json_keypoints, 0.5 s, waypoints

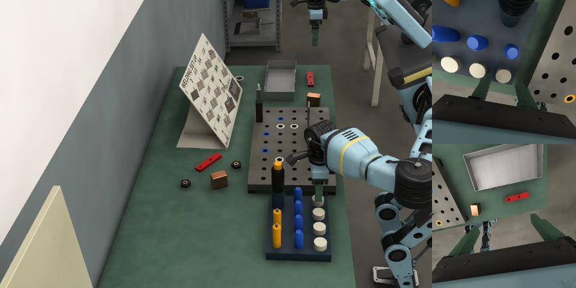R 389 -403 236, 0 1 -100, -1 -100 -1, 110. L 401 337 77, 0 0 -100, 0 -100 0, 50. Base. Camera 493 1579 1165, 13 -80 -59, -99 -11 -7
{"right": {"points": [389.1, -404.0, 355.7, 389.6, -338.3, 236.0, 388.7, -468.3, 235.3]}, "left": {"points": [401.2, 336.9, 197.3, 400.8, 301.4, 77.3, 400.8, 371.9, 77.2]}, "base": [0.0, 0.0, 0.000]}

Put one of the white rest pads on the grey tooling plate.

{"right": {"points": [389.1, -403.9, 355.8, 389.6, -338.3, 236.1, 388.7, -468.3, 235.4]}, "left": {"points": [399.8, 338.0, 167.1, 399.7, 301.6, 47.4, 400.3, 372.1, 46.8]}, "base": [0.0, -0.1, 0.000]}
